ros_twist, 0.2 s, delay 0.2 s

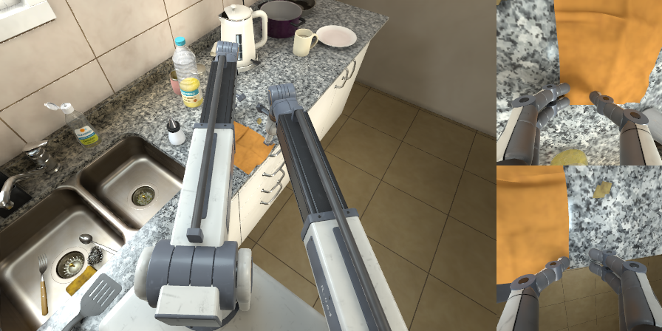R 570 338 922, 22 14 -97, 98 -2 21, 27, tips 0 -22 145, 12 22 147, -12 22 147. L 535 547 921, -21 0 -98, -98 0 21, 27, tips 0 23 146, 12 -21 146, -12 -21 146. Camera 19 44 1635, 46 34 -82, 60 -80 0

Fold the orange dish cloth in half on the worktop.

right_twist: {linear: {x: 0.001, y: -0.003, z: 0.001}, angular: {x: 0.00, y: 0.00, z: 0.00}}
right_gripper: {position: 0.030}
right_thumb: {thumb_x: 0.000, thumb_y: 0.000, thumb_z: 0.000}
right_index: {index_x: 0.000, index_y: 0.000, index_z: 0.000}
right_middle: {middle_x: 0.000, middle_y: 0.000, middle_z: 0.000}
left_twist: {linear: {x: -0.008, y: 0.026, z: 0.003}, angular: {x: 0.00, y: 0.00, z: 0.00}}
left_gripper: {position: 0.029}
left_thumb: {thumb_x: 0.000, thumb_y: 0.000, thumb_z: 0.000}
left_index: {index_x: 0.000, index_y: -0.006, index_z: 0.002}
left_middle: {middle_x: 0.000, middle_y: -0.008, middle_z: 0.003}
